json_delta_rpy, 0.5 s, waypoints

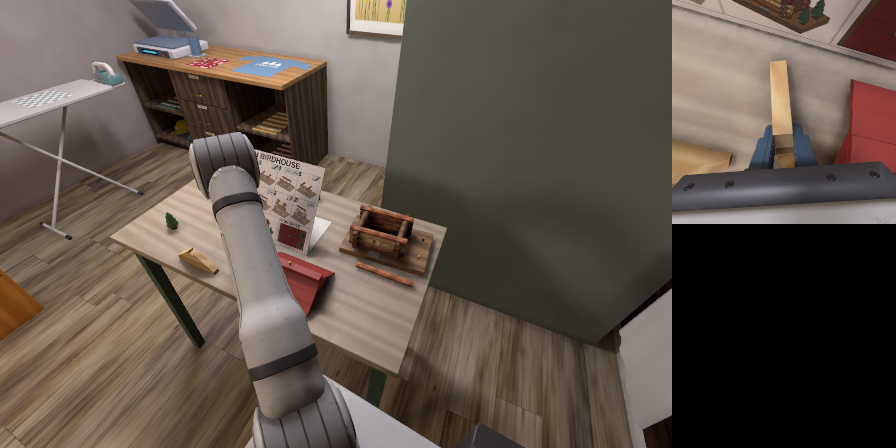R 564 -366 51, 0 0 -100, -92 -40 0, 20. Base. Head -59 42. Camera -34 78 793, 38 -64 -67, -86 -51 0

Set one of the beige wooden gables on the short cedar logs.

{"arm": {"position": {"x": -15.9, "y": -6.5, "z": 87.1}, "rotation": {"roll": -0.1, "pitch": -0.1, "yaw": -1.1}, "grip": 0.09}}
